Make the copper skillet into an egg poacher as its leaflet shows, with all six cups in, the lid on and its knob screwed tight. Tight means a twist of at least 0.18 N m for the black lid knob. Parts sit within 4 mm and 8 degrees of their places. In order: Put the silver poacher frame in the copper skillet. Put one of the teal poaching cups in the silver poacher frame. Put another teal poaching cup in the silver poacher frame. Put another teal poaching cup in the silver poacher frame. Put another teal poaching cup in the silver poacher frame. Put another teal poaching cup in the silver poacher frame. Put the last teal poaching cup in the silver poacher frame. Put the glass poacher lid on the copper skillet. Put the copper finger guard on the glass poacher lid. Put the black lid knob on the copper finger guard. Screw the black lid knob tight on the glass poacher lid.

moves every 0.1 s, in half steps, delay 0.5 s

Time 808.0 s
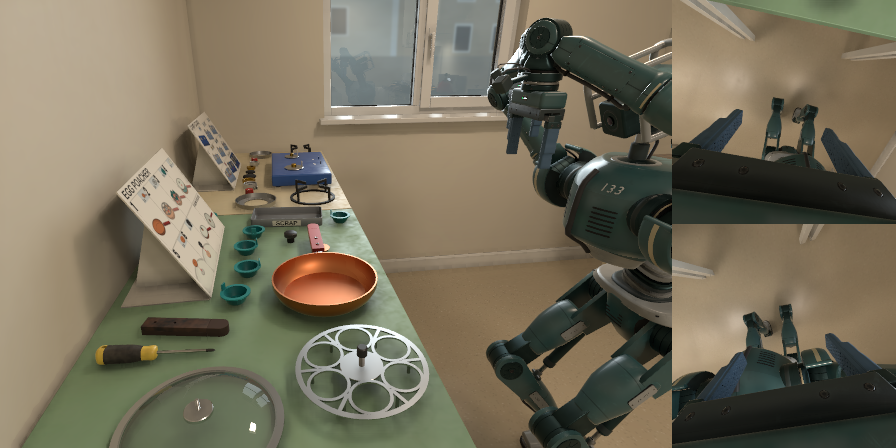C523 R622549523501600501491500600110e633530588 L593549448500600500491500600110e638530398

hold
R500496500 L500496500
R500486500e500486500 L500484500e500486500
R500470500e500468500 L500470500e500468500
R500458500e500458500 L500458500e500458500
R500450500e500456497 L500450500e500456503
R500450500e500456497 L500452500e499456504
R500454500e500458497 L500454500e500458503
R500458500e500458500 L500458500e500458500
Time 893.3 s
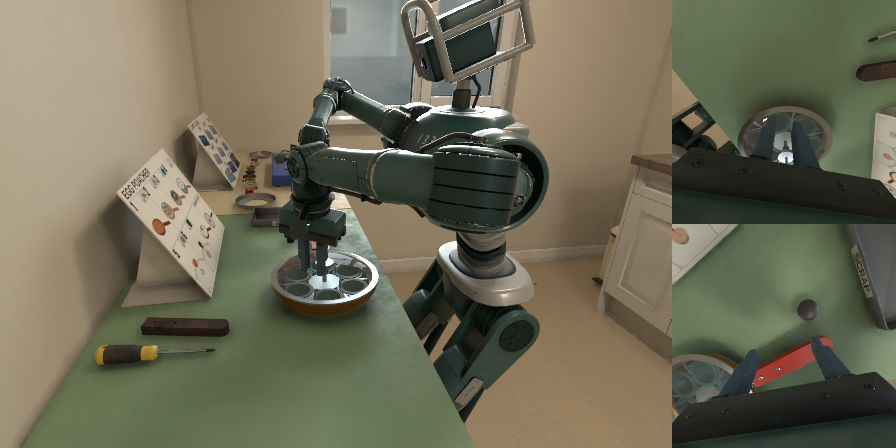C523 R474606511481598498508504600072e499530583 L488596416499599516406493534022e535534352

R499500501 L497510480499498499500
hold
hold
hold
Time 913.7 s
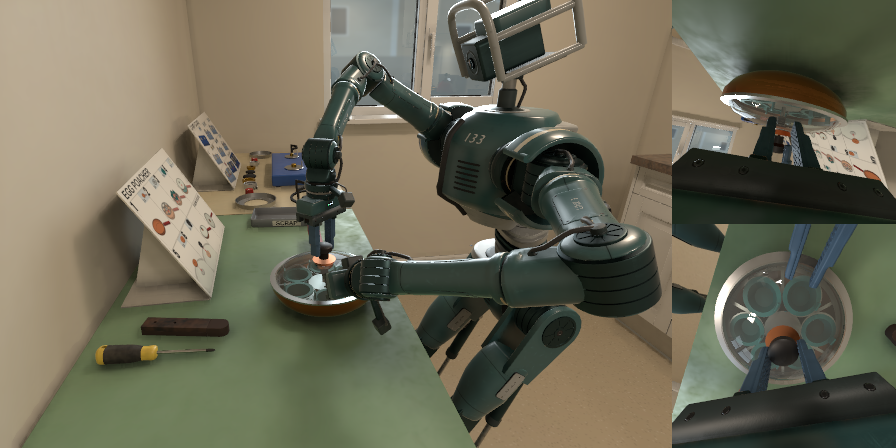C523 R492603453500600499429499429037e515513516 L501611432471553580406500466022e573555347

R502506504503544500500
R502506504503516500500
hold
hold
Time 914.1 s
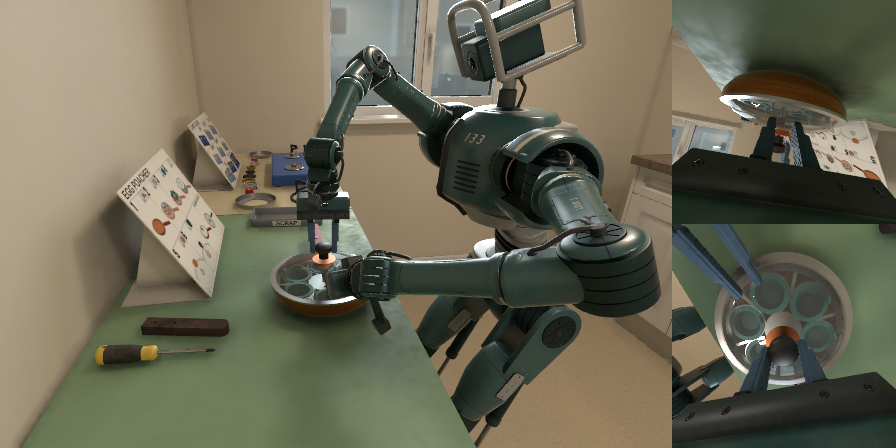C523 R492603454499600500400499503037e519509513 L500611432471553580406500466022e573555347

R500506503501500499514
R500506503501500499511
hold
hold
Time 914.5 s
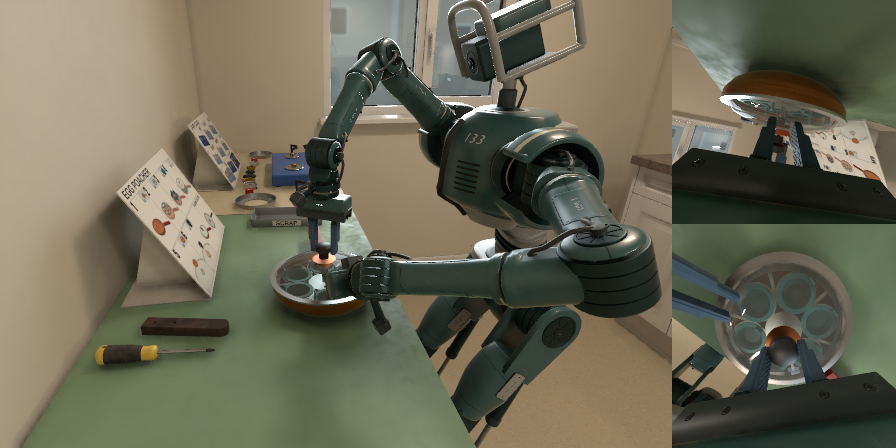C523 R493603454499600500407499537037e525505507 L500611432471553580406500466022e573555347

R499500499501474501500
R497498497501432501500
R498498496500402500500
R498498496500392500500e460530537
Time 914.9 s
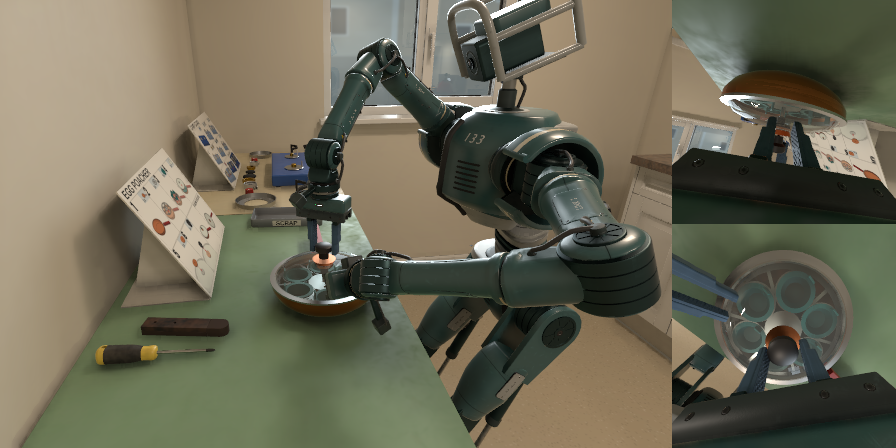C523 R493604455500600500407500537047e525505507 L500611432471553580406500466022e573555347

R496498496500390500500
R496498496501392499500
R497498497501392499500
R499500499500390500500
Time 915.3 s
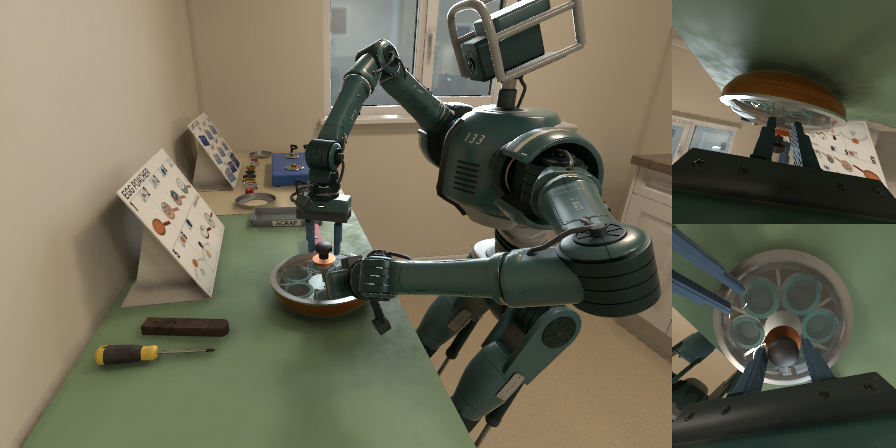C523 R493604454499600501401499514048e523506508 L500611432471553580406500466022e573555347

R500502500500390500500
R501502499500392500500
R500502497500392500500
R500502500500390500500
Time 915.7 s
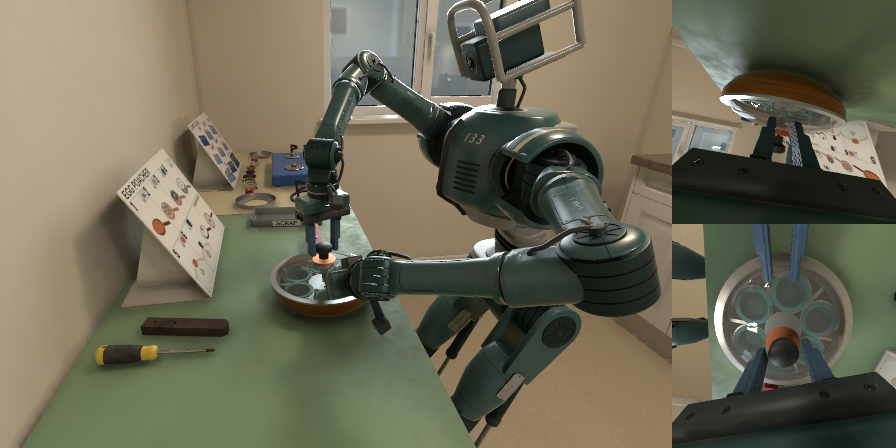C523 R492603453499600500422500437048e515513515 L500611432471553580406500466022e573555347

R499500501500392500500
R499500499500392500500e490518510
R499500499500390500500
R499500499500390500500
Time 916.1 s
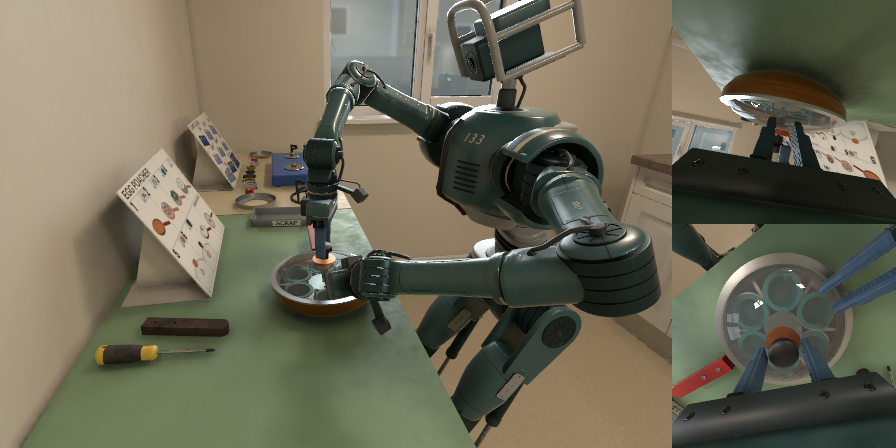C523 R492603453499600500494500400048e511519520 L500611432471553580406500466022e573555347

R500502500501392499500
R500502500501392499500
R499502499499390499500e493518507
R499502499499390499500
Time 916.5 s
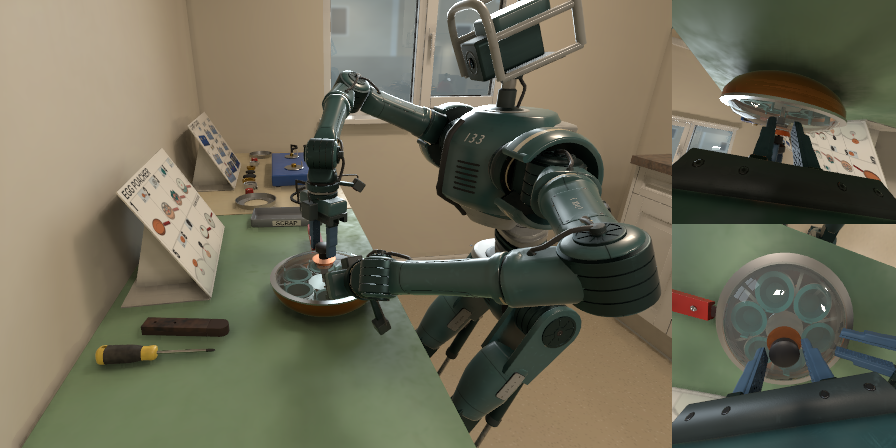C523 R492603453500600499570500428048e508524522 L500611432471553580406500466022e573555347

R500500500500392500500
R499502501500392500500
R500502500500390500500
R500500500500390500500
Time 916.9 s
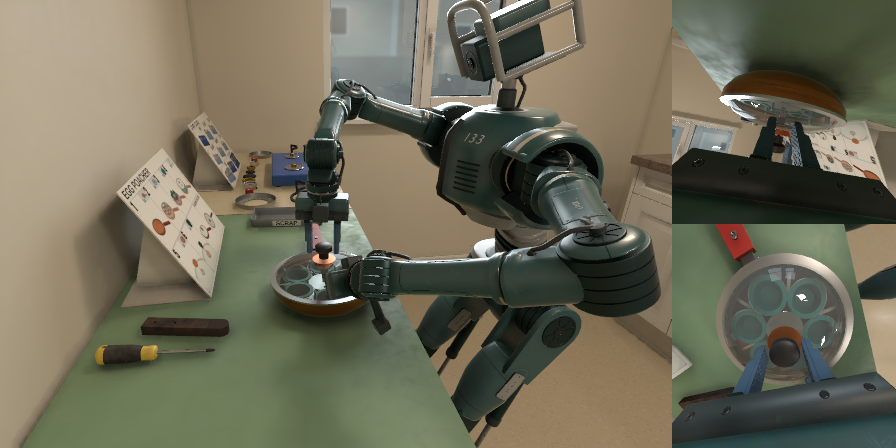C523 R493603453500600500600500503048e506529524 L500611432471553580406500466022e573555347

R500498500500390500500e497508503
R500500500500390500500
R499500499500416500460
R499502499500460500460
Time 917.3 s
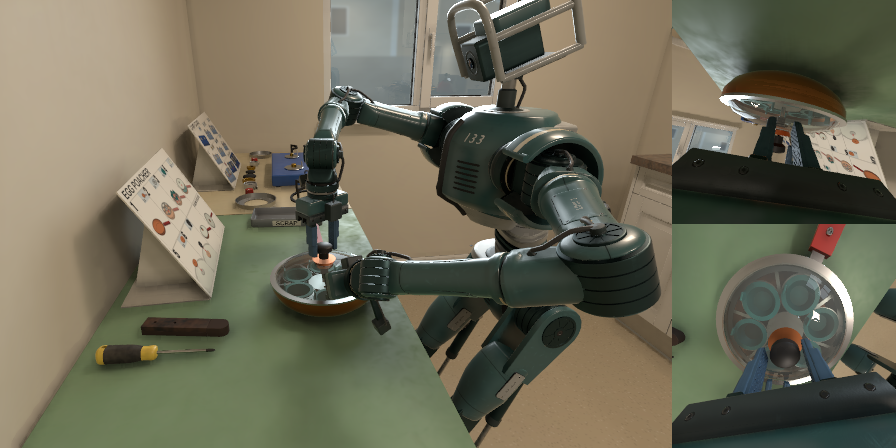C523 R493603453501600500565500576048e504533526 L500611432471553580406500466022e573555347

R500500500500490500460
R500500500500500500462
hold
hold
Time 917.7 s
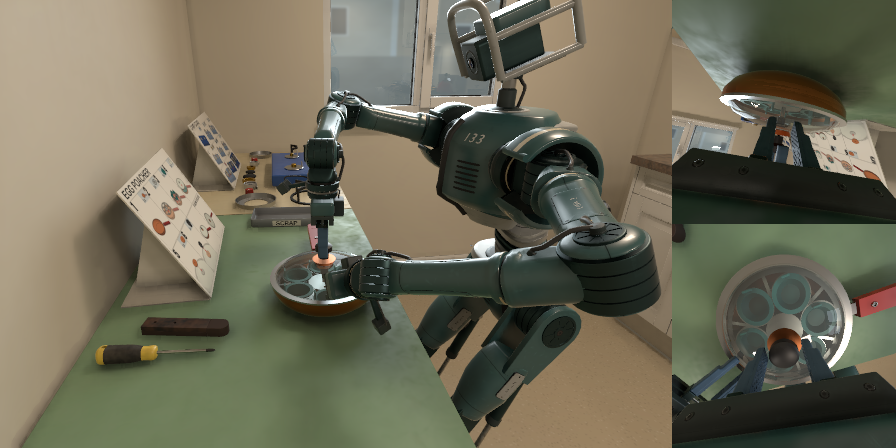C523 R492603453501600500488500599048e503536527 L500611432471553580406500466022e573555347

R500502500501526499500
R500502500501572499500
R500502500500604500500
R501502499500614500500e505480494
R501502499500616500500
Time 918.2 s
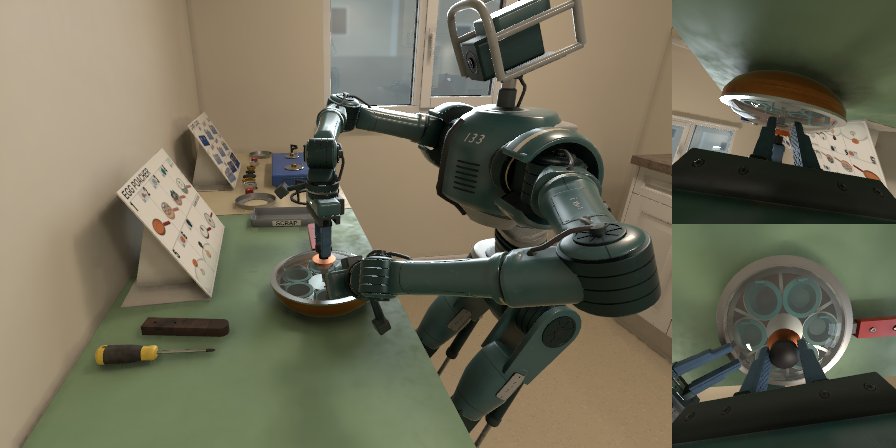C523 R492603453500600500470500596037e503537527 L500611432471553580406500466022e573555347

R500502497500616500500
R500502497500614500500
R500502497500614500500e508478491
R500504497500616500500
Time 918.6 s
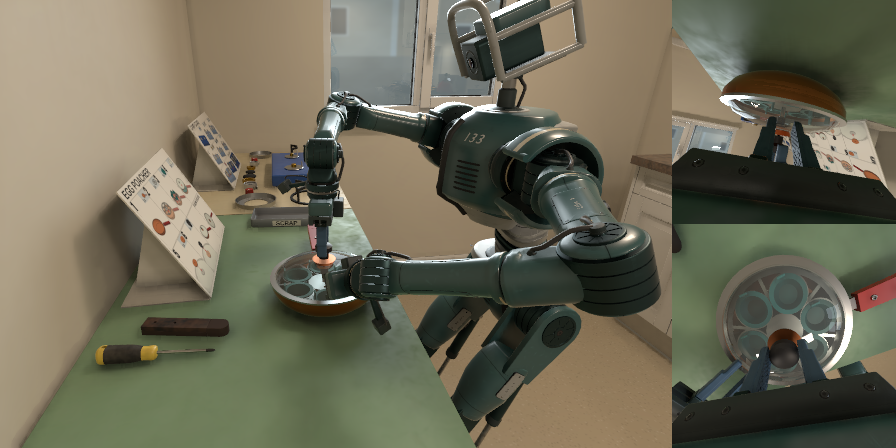C523 R492603453501600500516500599037e503536527 L500611432471553580406500466022e573555347

R498504496500616500500
R497504497500614500500
R497504497500614500500e511476488
R497504497500616500500
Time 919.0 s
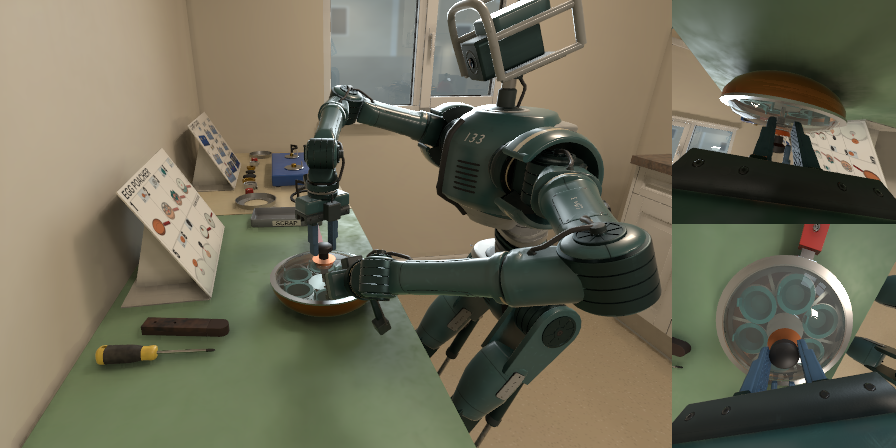C523 R493603453501600500586500551037e504532526 L500611432471553580406500466022e573555347

R497506497500616500500
R496506496500616500500
R496506496500616500500
R496506499500616500500e516474482
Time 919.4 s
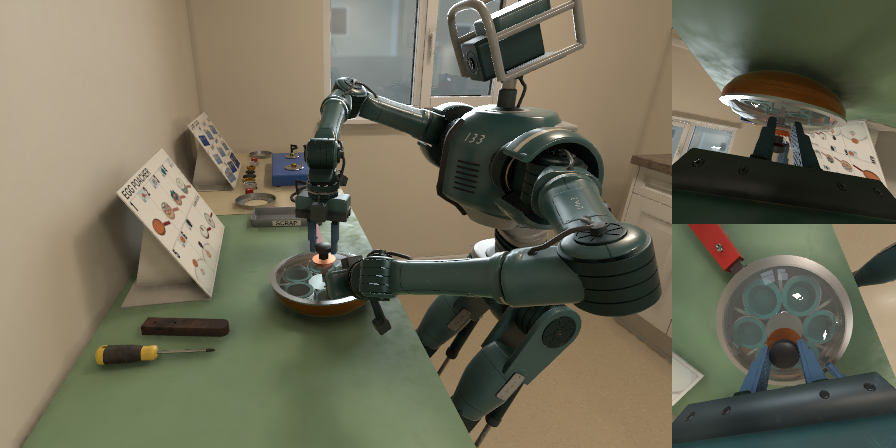C523 R493603453500600499594500467037e506527524 L500611432471553580406500466022e573555347

R496504499500614500500
R494504500500614500500
R494504500500616500500
R496504502501616501500
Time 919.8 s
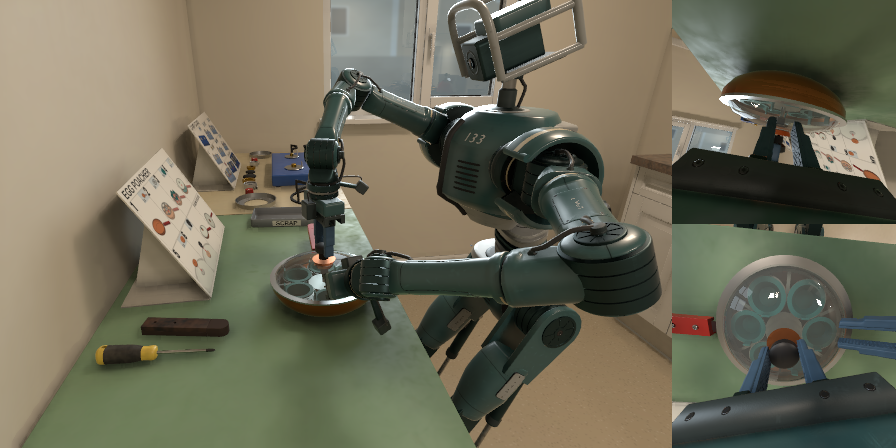C523 R493603453500600500535500406037e509522521 L500611432471553580406500466022e573555347

R496504502501614501500
R496504502501614501500
R496504502501616501500
R497504500501590501500
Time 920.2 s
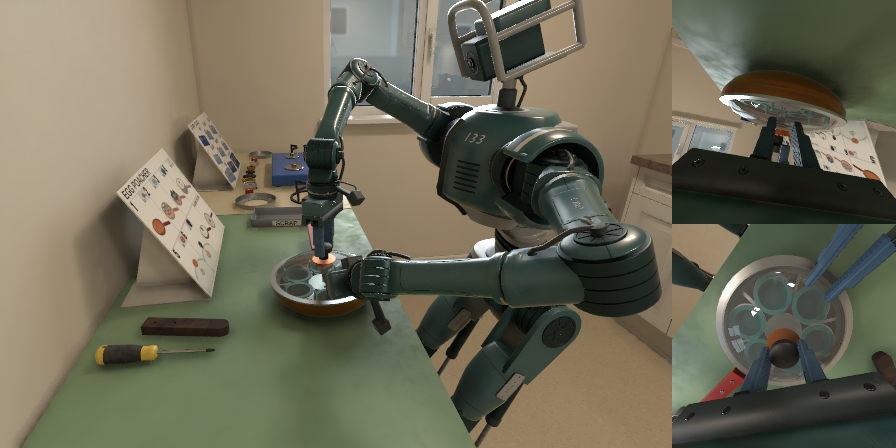C523 R493603453500600500451500413037e513516518 L500611432471553580406500466022e573555347

R497504500501542501500
hold
R499504501
R499504501500500500500
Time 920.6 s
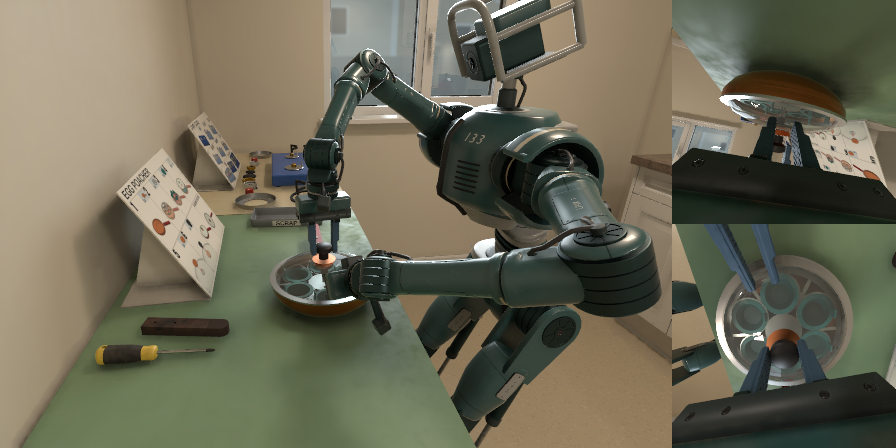C523 R492603453500600500402500482037e518511513 L500611432471553580406500466022e573555347

hold
hold
R499504501501498501514
R499504501501498501511
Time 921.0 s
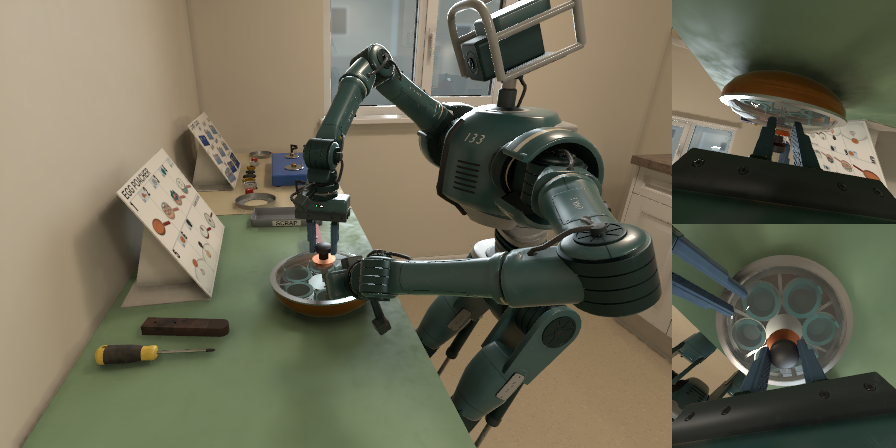C523 R492603453500600500403500522037e521508510 L500611432471553580406500466022e573555347

hold
hold
R499500499500474500500
R499500499500432500500
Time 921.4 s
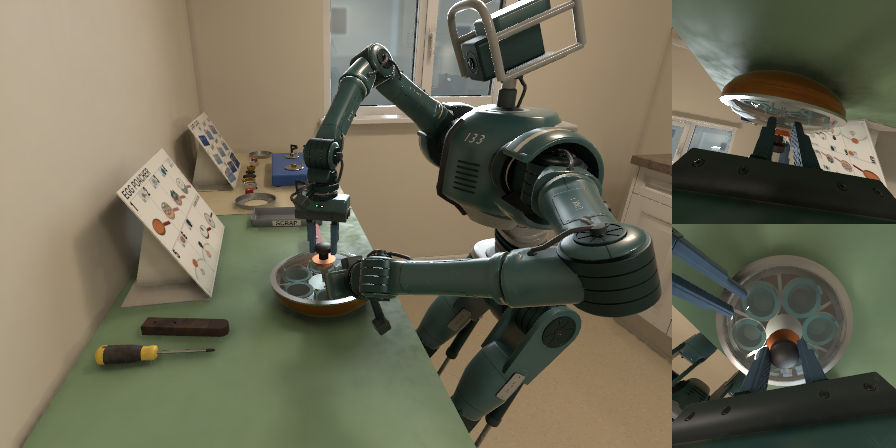C523 R492603453500600500403500523037e521508510 L500611432471553580406500466022e573555347

R499500499500402500500
R499502499501392499500
R497500500501392499500
R499500499500392500500
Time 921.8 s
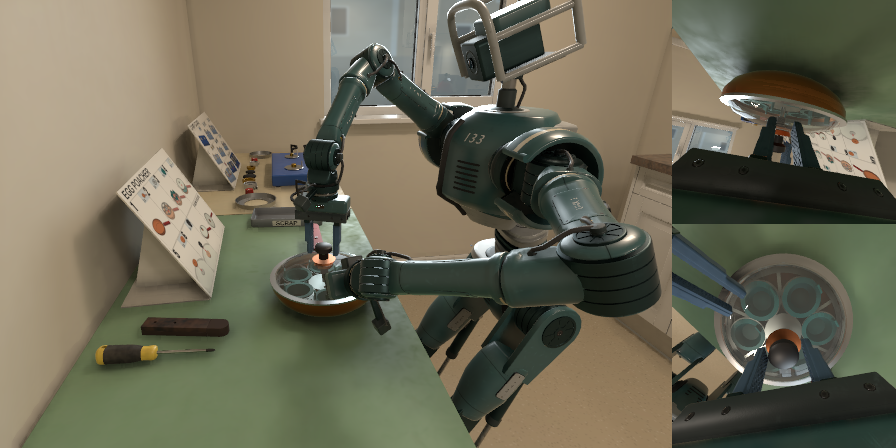C523 R492604453499600501402499520048e521508510 L500611432471553580406500466022e573555347

R499500499500392500500
R500500500500392500500
R500500500499392499500e486520515
R500500500499392499500
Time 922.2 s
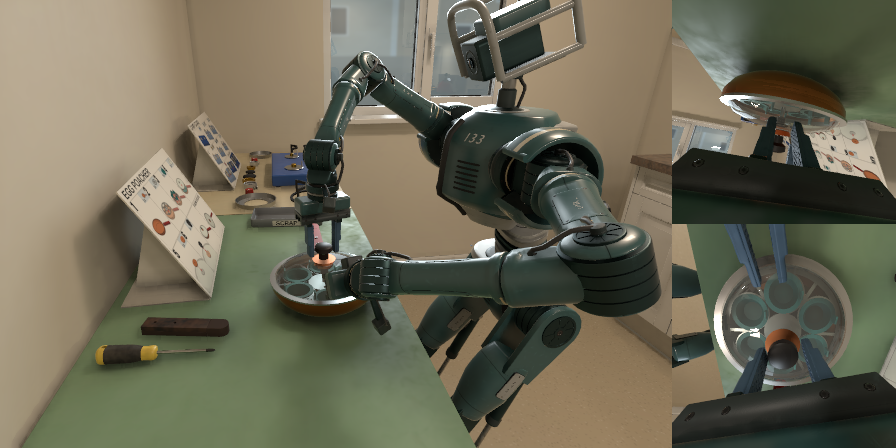C523 R492604453499600501414500450048e516513514 L500611432471553580406500466022e573555347

R500500500500392500500
R500500500500394500500
R499502499500394500500
R497502500500392500500
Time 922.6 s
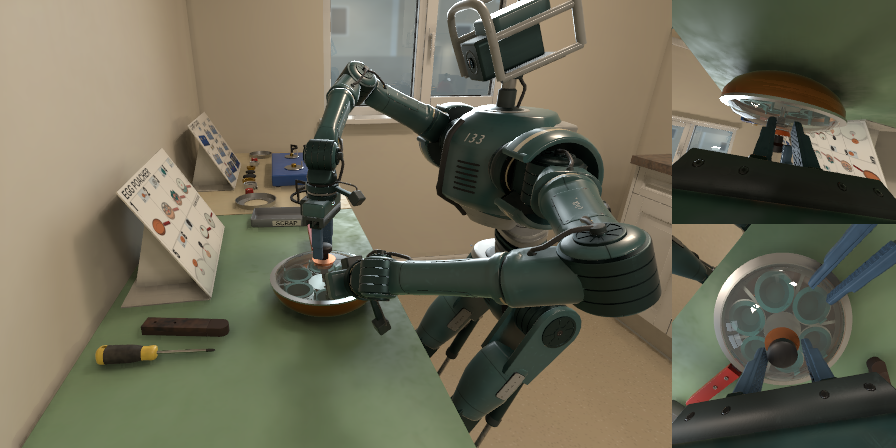C523 R492603452499600500478500402048e511518518 L500611432471553580406500466022e573555347

R499500501500392500500
R500500500500392500500e492516509
R500502500500392500500
R499502499500392500500
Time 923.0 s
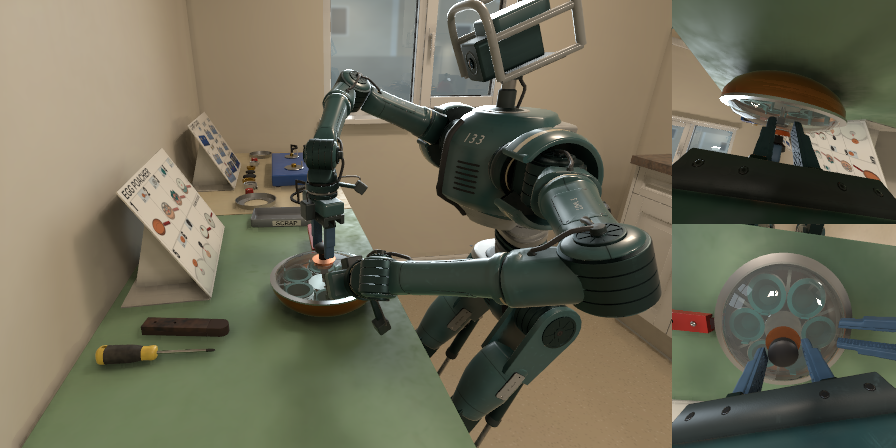C523 R492603452500600499556500417048e508523522 L500611432471553580406500466022e573555347

R500502500500392500500
R499500499500392500500
R500500500501392499500e496516504
R499500501501392499500
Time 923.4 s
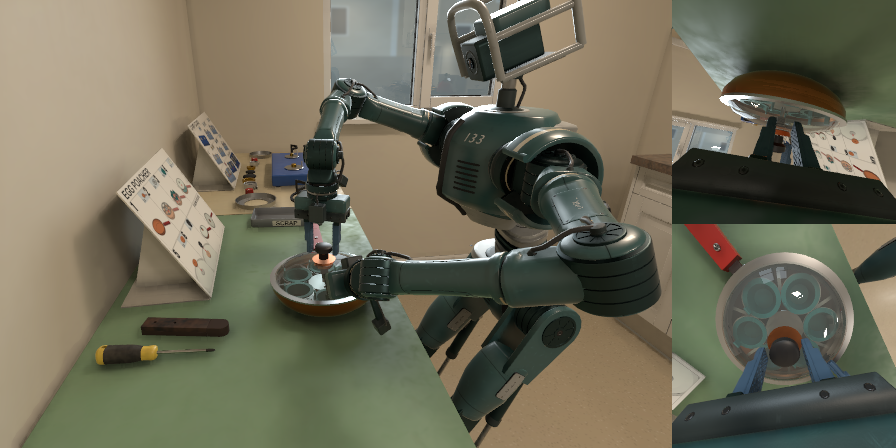C523 R492603453500600499599500484048e506528524 L500611432471553580406500466022e573555347

R499502501500392500500
R499500499500390500500
R501500499500392500500e497510500
R500502497500392500500
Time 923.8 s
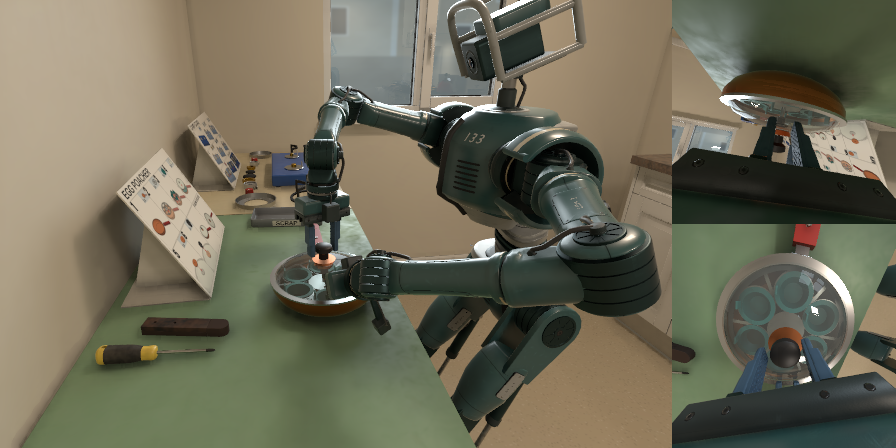C523 R492603453500600500579500562048e504533525 L500611432471553580406500466022e573555347

R500502500500416500460
R499500501501460499460
R500500500501490499460
R500502497500500500461
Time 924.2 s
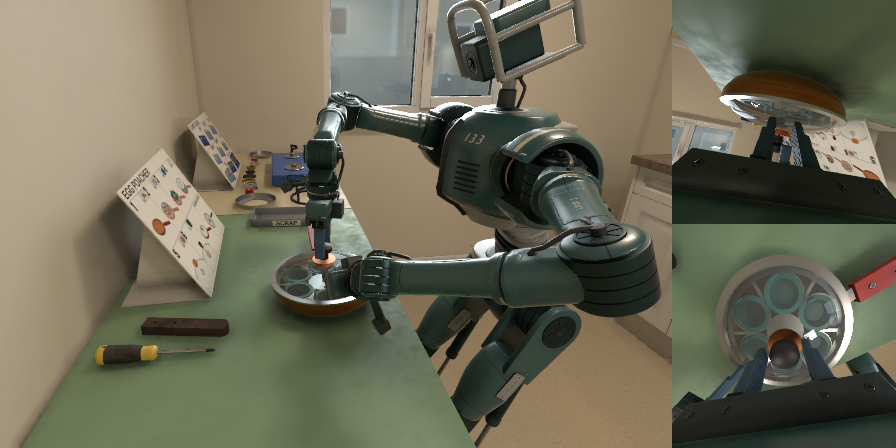C523 R492603453500600501508499600048e503536526 L500611432471553580406500466022e573555347

hold
hold
R499502499500526500500
R500502500500572500500
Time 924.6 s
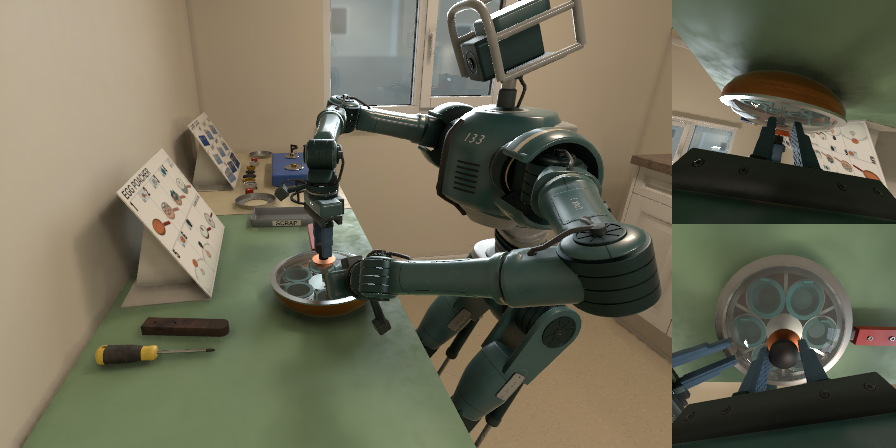C523 R492603453501600501460499592038e503538526 L500611432471553580406500466022e573555347

R500502500500604500500e504482498
R500502500500614500500
R499502499500616500500
R499502499500616500500
R500502497500614500500
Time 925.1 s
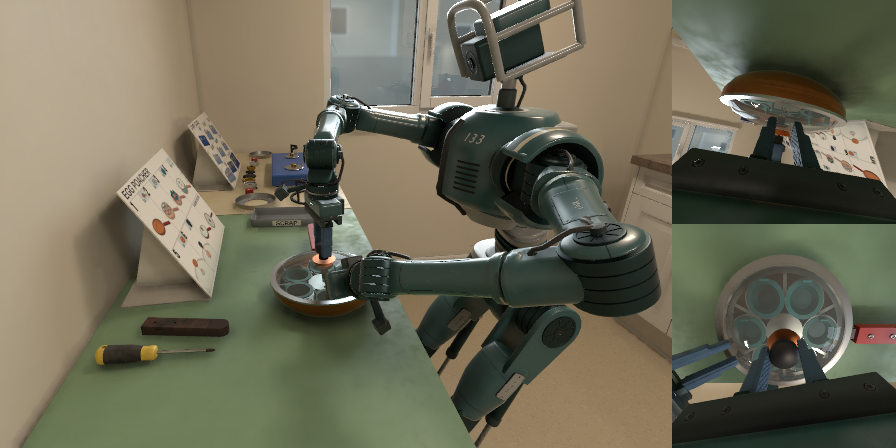C523 R492603453501600501468499595037e503538526 L500611432471553580406500466022e573555347

R498502496500614500500e508478491
R498504496500616500500
R498504496501616501500
R497504497501616501500
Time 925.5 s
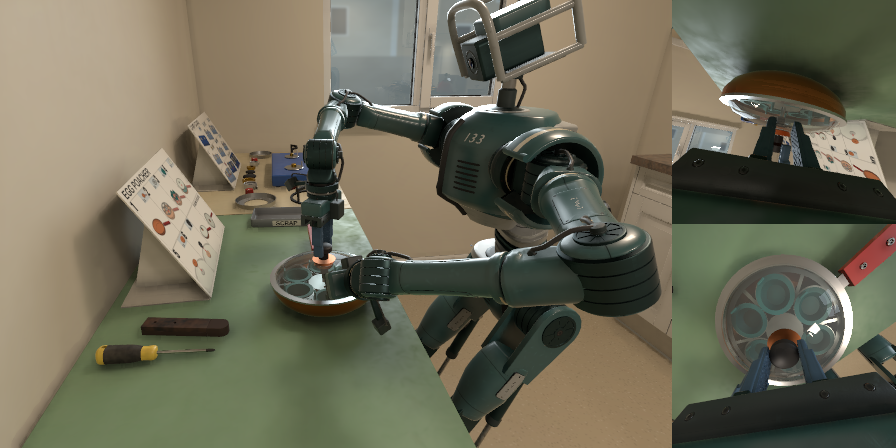C523 R492603453501600500548499588037e504534526 L500611432471553580406500466022e573555347

R496504496500616500500
R496504496500614500500
R496504496501614501500e512474487
R494504497501616501500
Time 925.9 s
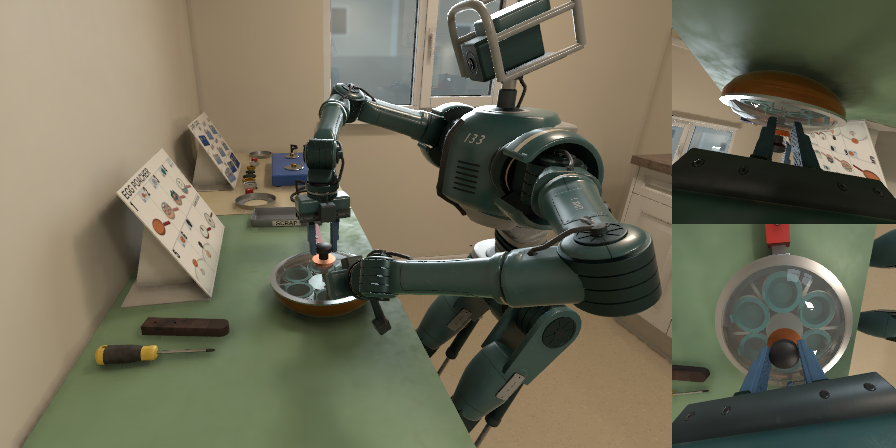C523 R493603453501600499598499520037e505530525 L500611432471553580406500466022e573555347

R493504496501616501500
R493504499501616501500
R493504499501616501500e518472481
R492504500501616501500
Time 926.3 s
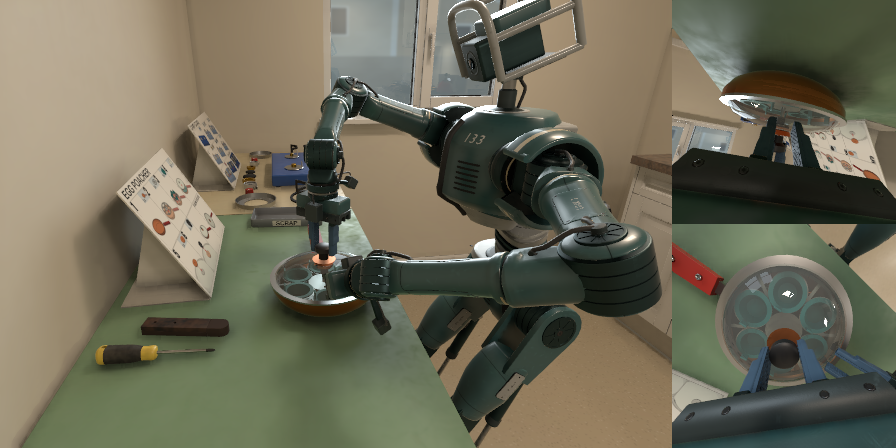C523 R493603453501600499578499438037e507526523 L500611432471553580406499466022e573555347

R493506502501614501500
R493506502501614501500
R494506500503616500500
R496506502503616500500
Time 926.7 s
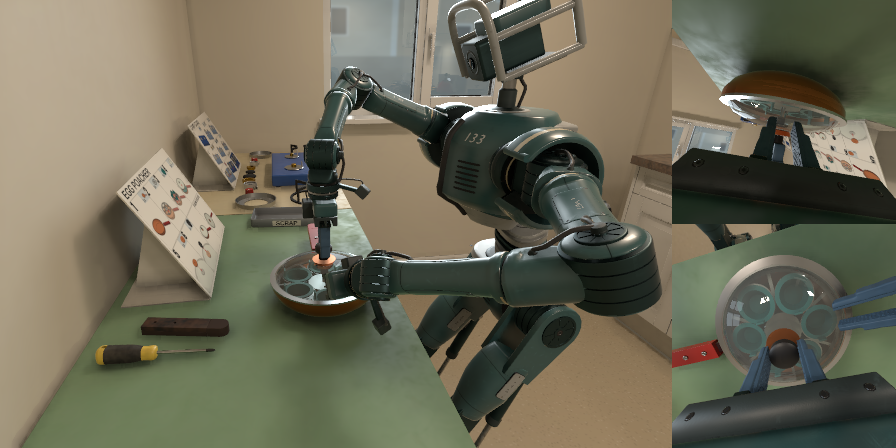C523 R493603453500600499503499400037e510521521 L500611432471553580406499466022e573555347

R496506502503616500500
R496506502501590499500
R496506502501542499500
R497506503501510499500
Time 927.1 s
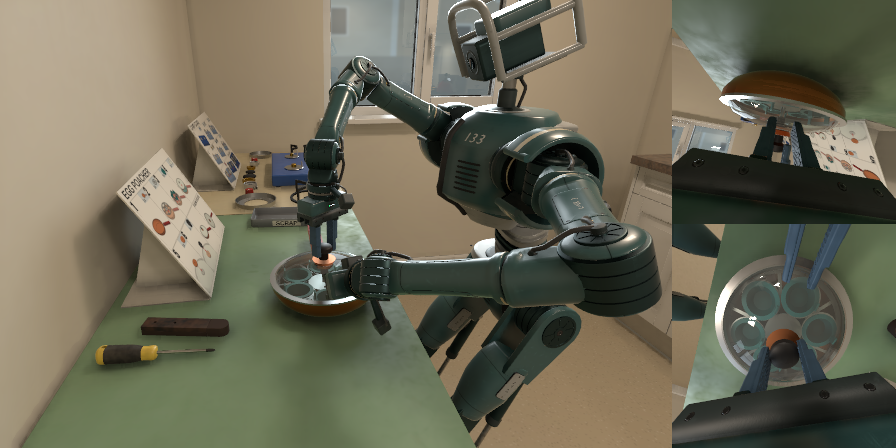C523 R493603453499600500425499433037e514515517 L500611432471553580406500466022e573555347

hold
hold
R499506501501498499514
R499506501501498499511
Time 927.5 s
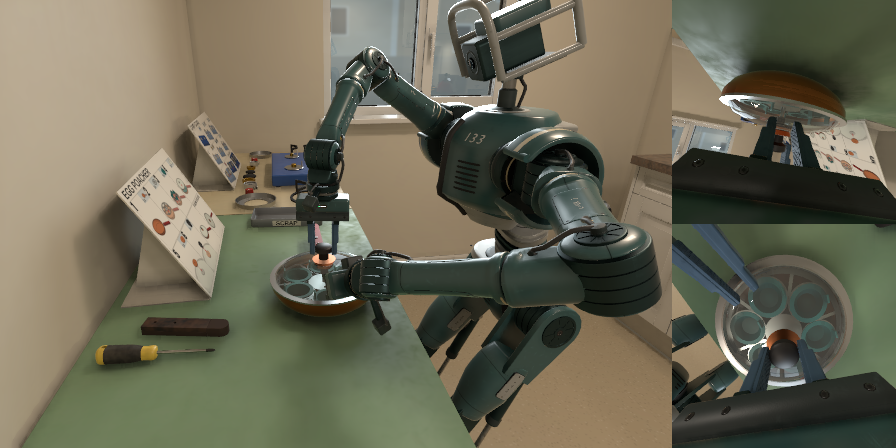C523 R492603453499600500400499508037e519510512 L500611432471553580406500466022e573555347

hold
hold
R499500499500474500500
R499500499500428500500
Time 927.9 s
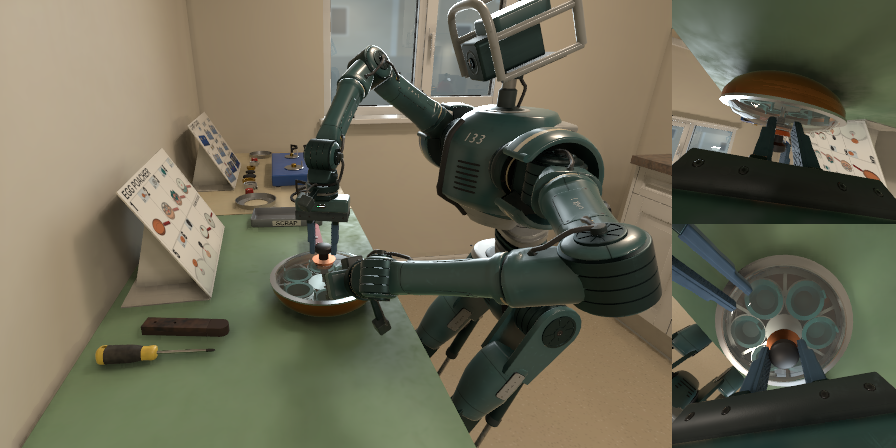C523 R492603453499600500401499513037e519510511 L500611432471553580406500466022e573555347

R497498500500396500500
R497500500500386500500
R499500499500386500500
R500500500500386500500e484522518
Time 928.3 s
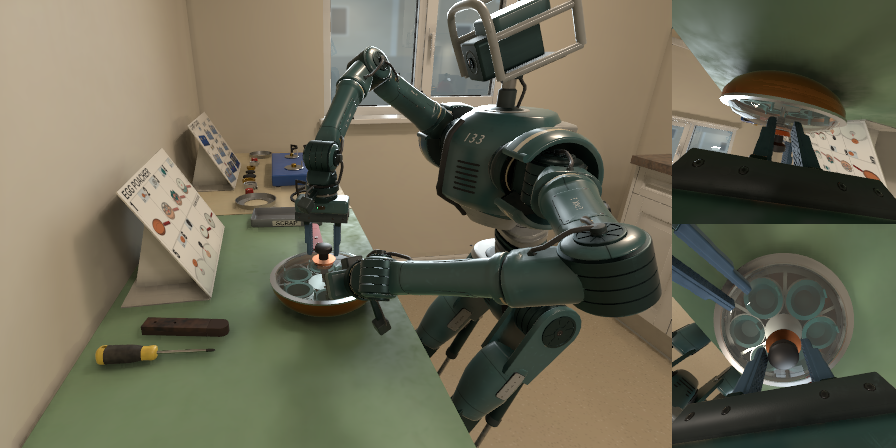C523 R492604453500600501400500509048e519510511 L500611432471553580406500466022e573555347

R500500500500384500500
R500500500500384500500
R499498499500386500500
R500500500500386500500
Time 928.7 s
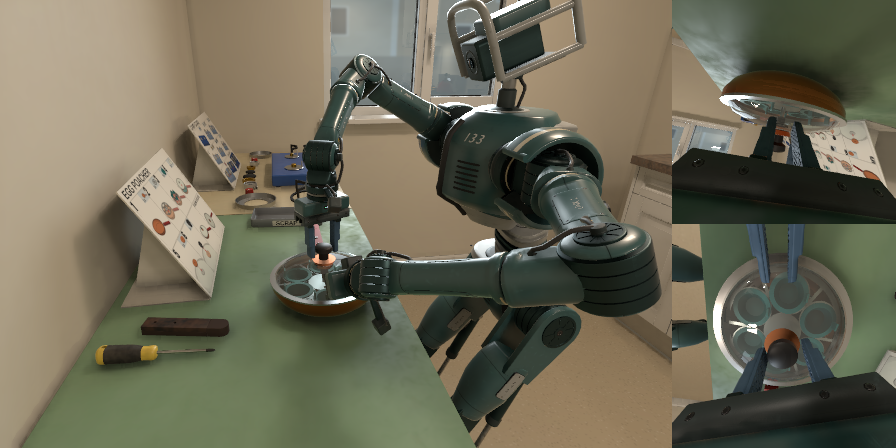C523 R492604453499600500422500438048e514514516 L500611432471553580406500466022e573555347

R500502500500386500500
R500502500500386500500e489520509
R499500499500384500500
R500500500501384499500
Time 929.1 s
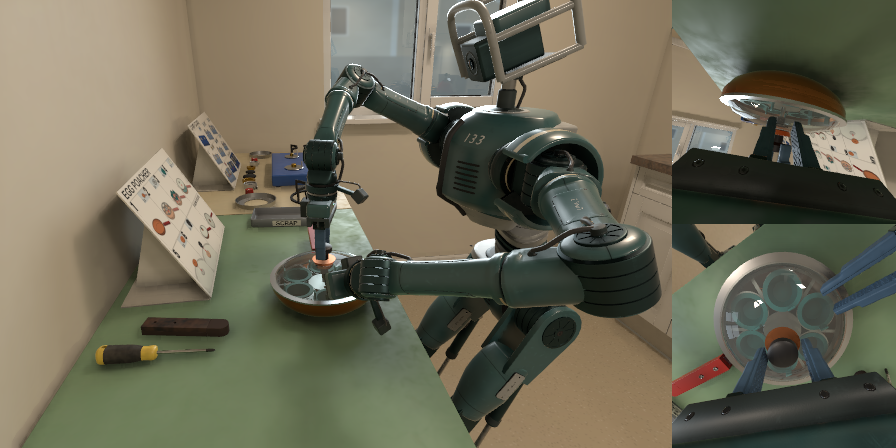C523 R492603452499600500498500400048e510520520 L500611432471553580406500466022e573555347

R500502500501386499500
R499502499500386500500
R497502500499386499500e493518507
R499500501499384499500
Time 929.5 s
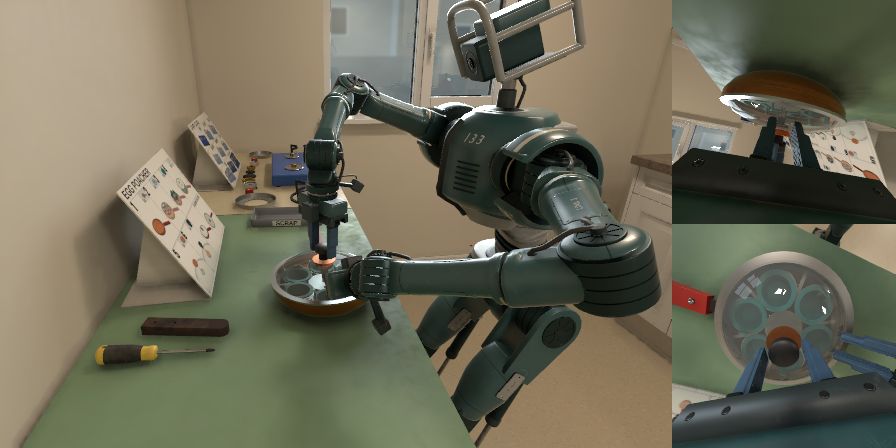C523 R492603453499600499575500434048e507525523 L500611432471553580406500466022e573555347

R499500501500384500500
R500500500500384500500
R501502499500386500500
R500502497500386500500e497512500
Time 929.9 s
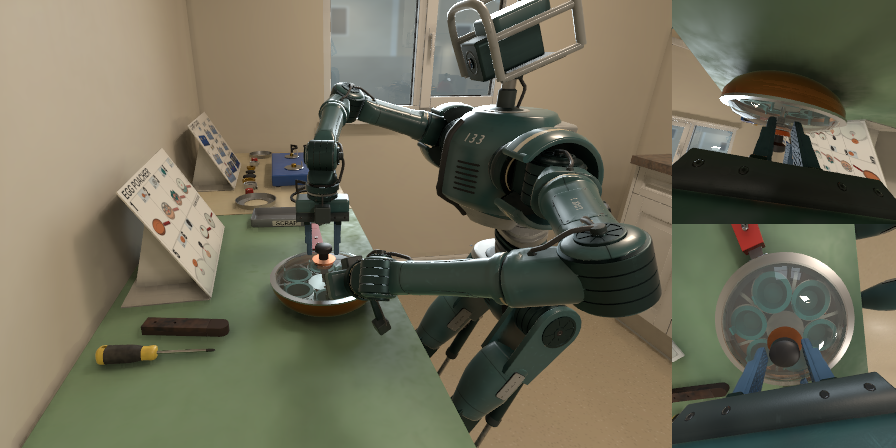C523 R493604453500600500599500515048e505530524 L500611432471553580406500466022e573555347

R499502499500386500500
R499500499500384500500
R499500499500410500460
R499500499500458500460
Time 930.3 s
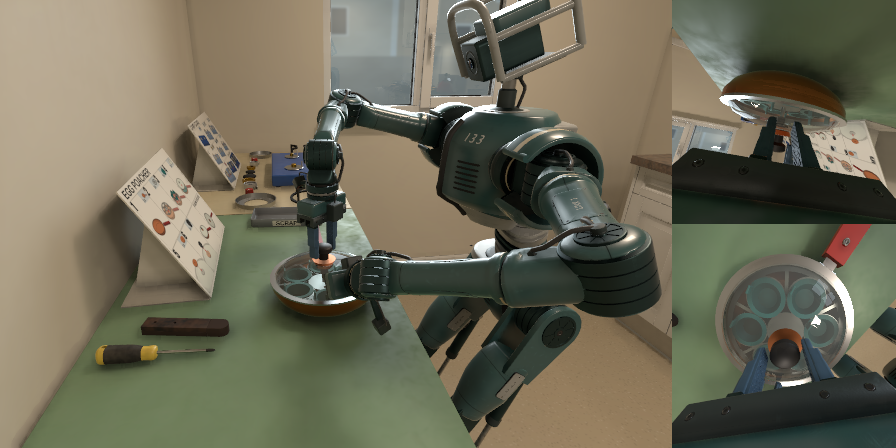C523 R492603453501600500552500585048e504535526 L500611432471553580406500466022e573555347

R499500501500490500460
R500500497500500500462
hold
hold
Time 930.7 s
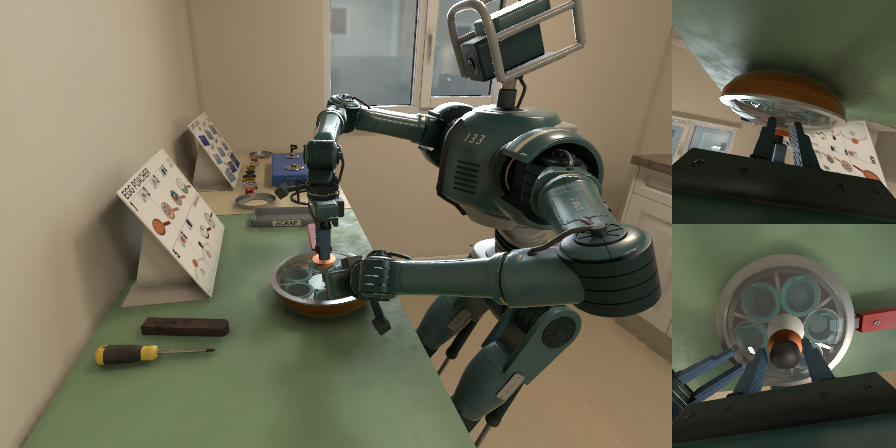C523 R492604453501600500470500596048e503538526 L500611432471553580406500466022e573555347

R500500500500526500500
R501500499500572500500
R501500499500604500500e504482496
R500500497500614500500
R500500497500616500500
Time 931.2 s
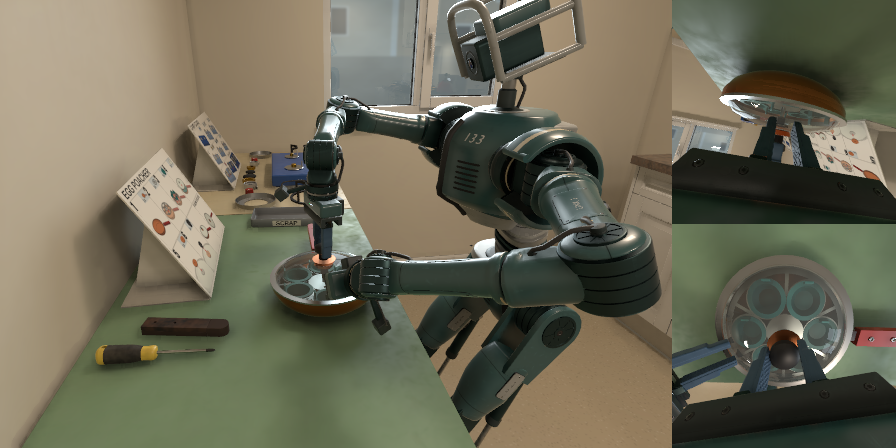C523 R492604453500600501461499592037e503539526 L500611432471553580406500466022e573555347

R500500497500616500500
R500502497500616500500e507480493
R498502496500616500500
R497502494500616500500
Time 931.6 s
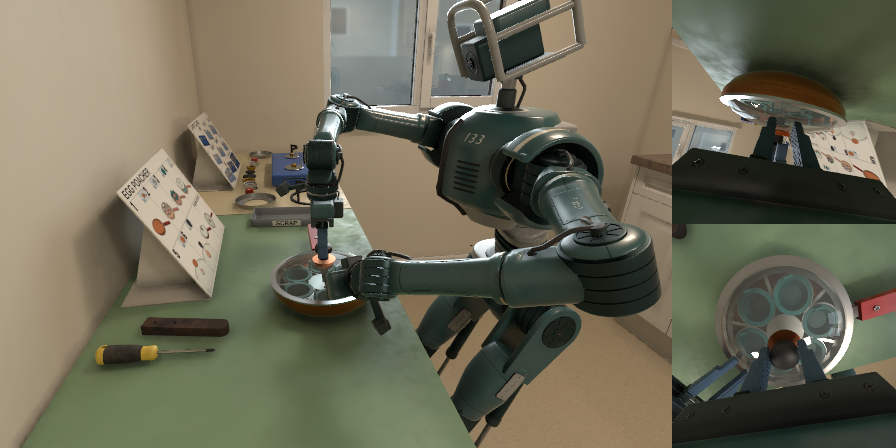C523 R492604453501600501506499600037e503537526 L500611432471553580406500466022e573555347

R497502494500616500500
R497504494500616500500e508478488
R497504494500616500500
R496504493500616500500
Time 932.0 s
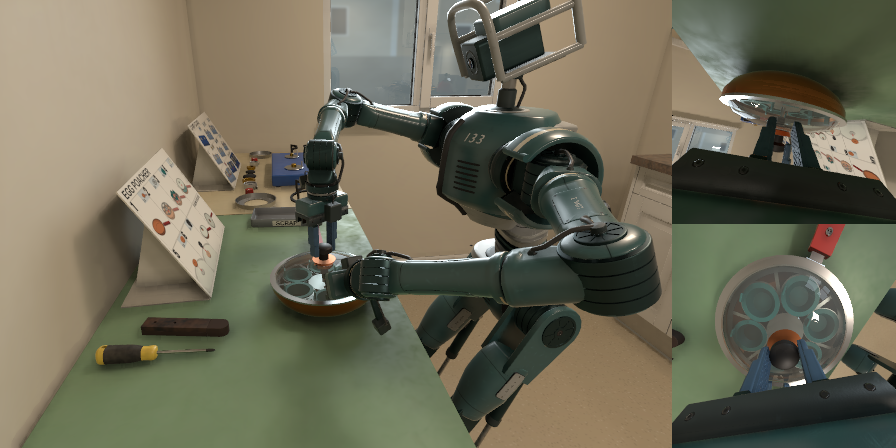C523 R493604453501600500580499560037e504533526 L500611432471553580406500466022e573555347

R494504495500616500500
R494504495499616501500
R493506496499616501500e515472484
R493506496501616501500
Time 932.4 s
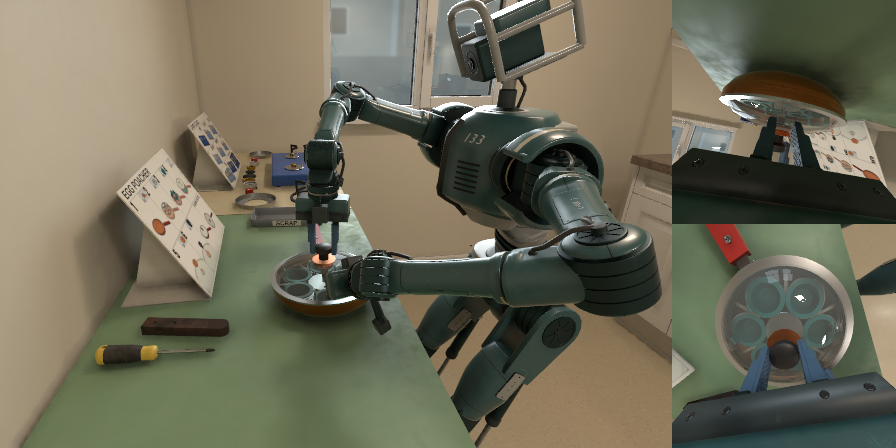C523 R493604453500600499597499477037e506529524 L500611432471553579406499466022e573555347

R493506496501616501500
R491506497501616501500
R493504499501616501500
R493504499501616501500
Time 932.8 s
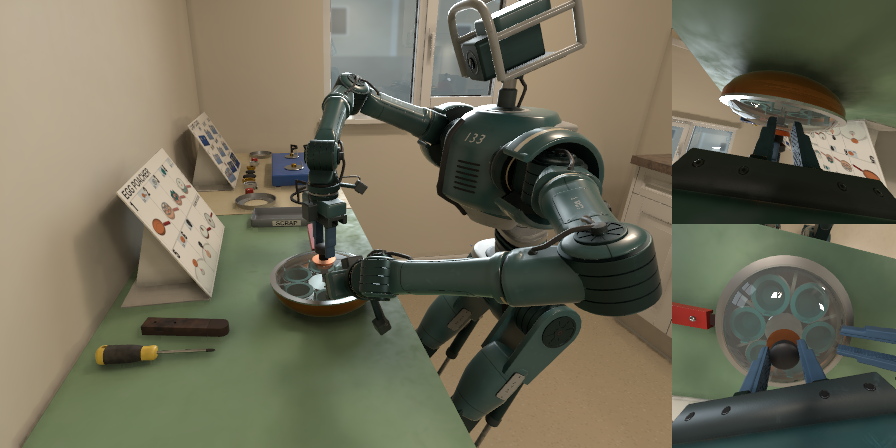C523 R493604453500600500545499411037e508524522 L500611432471553580406499466022e573555347

R493506502501616501500
R494504503501616501500
R494504503503616500500
R496504504503590500500
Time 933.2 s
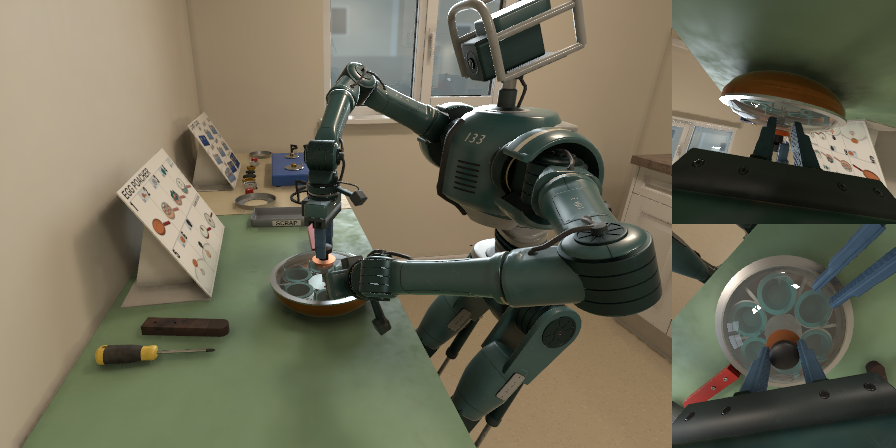C523 R493604452500600500461500408037e511518519 L500611432471553580406499466022e573555347

R496504504503544500500
hold
hold
R496504504500500500515
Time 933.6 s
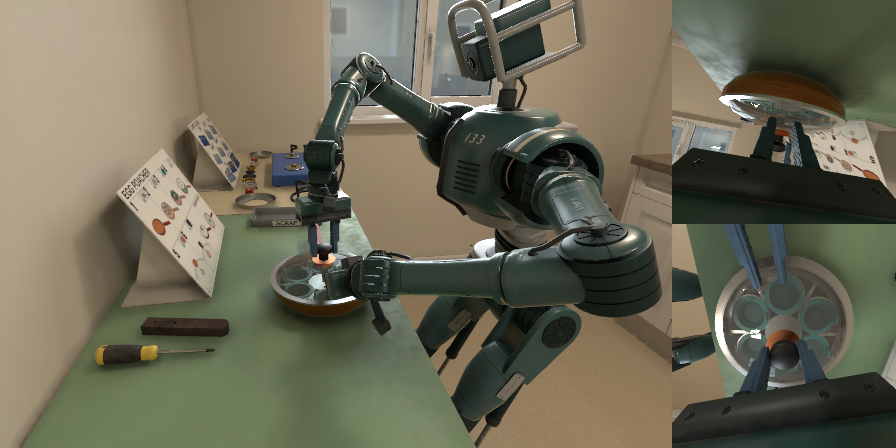C523 R492604452499600500404499471037e516513515 L500611432471553580406500466022e573555347

R496504504500500500511
hold
R500500500503500500500
R500500500503492500500
